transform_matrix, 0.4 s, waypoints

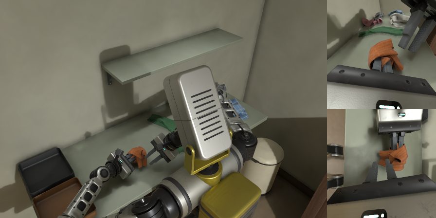R 329 8 62, 45 48 -75, 80 17 58, 23. L 396 33 49, 21 -94 -27, -91 -9 -40, 4. Base. Camera -303 468 917, 61 -52 -60, -65 -76 0
right matrix: -0.407 0.796 0.448 0.329 0.861 0.170 0.480 0.008 0.306 0.581 -0.754 0.062; gripper: 0.023
left matrix: -0.352 -0.912 0.209 0.396 -0.331 -0.088 -0.940 0.033 0.875 -0.400 -0.271 0.049; gripper: 0.004
base: 0.000 0.000 0.000

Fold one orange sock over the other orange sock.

right matrix: -0.399 0.820 0.410 0.329 0.861 0.182 0.475 0.014 0.315 0.542 -0.779 0.088; gripper: 0.040
left matrix: -0.354 -0.912 0.209 0.396 -0.331 -0.087 -0.940 0.033 0.875 -0.401 -0.271 0.049
